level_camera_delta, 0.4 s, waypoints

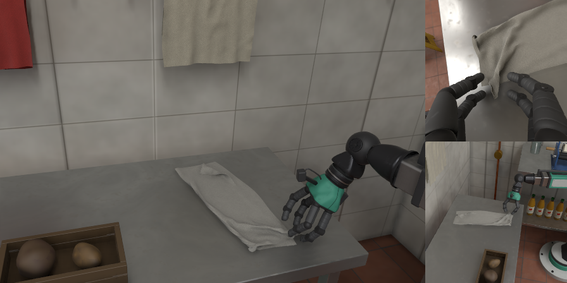R 232 601 745, -48 87 -4, -10 -1 100, 40, tips 18 -28 146, 18 28 146, -18 28 147, -18 -28 146. Camera 1350, 2 46 89, 100 -5 0

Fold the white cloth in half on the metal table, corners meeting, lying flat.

R500473500500500500501t500500500i500500500m500500500r500500500
